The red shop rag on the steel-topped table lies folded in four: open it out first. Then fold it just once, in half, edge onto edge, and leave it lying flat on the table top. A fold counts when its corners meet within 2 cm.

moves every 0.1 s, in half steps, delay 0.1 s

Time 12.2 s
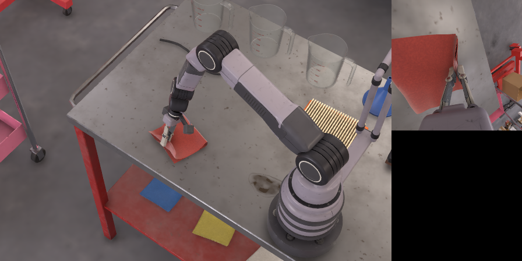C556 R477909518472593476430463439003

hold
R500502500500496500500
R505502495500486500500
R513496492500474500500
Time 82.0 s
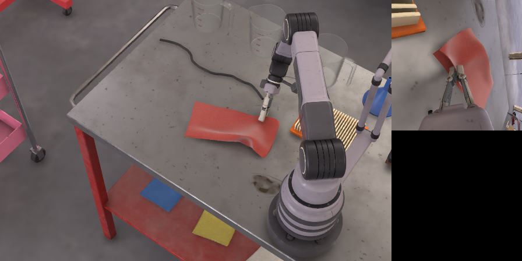C556 R552909538470571436452431447002

hold
hold
R503502504502498500500
R504502510504498499500
R504502512504500499500
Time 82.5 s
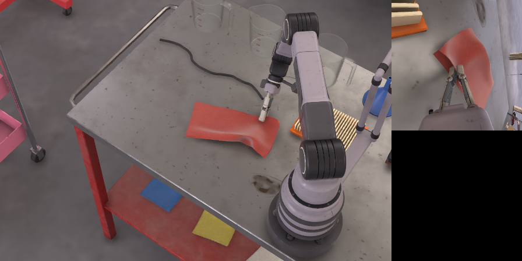C556 R553909539470571436452431445002

R504502512504500497500
R503502508
R502500502502500500500
R500500500
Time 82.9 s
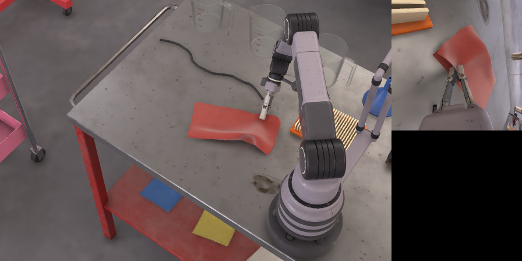C556 R553910541471573438451433444002

R500500500
hold
hold
R497494496500500500512
R495490495502500500520
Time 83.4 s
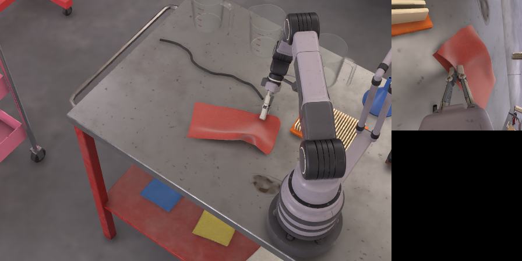C556 R553910540471573438451433444002

R496490501508498499500
R501492508515496495500
R506492515523492494500
R509488517529490493500
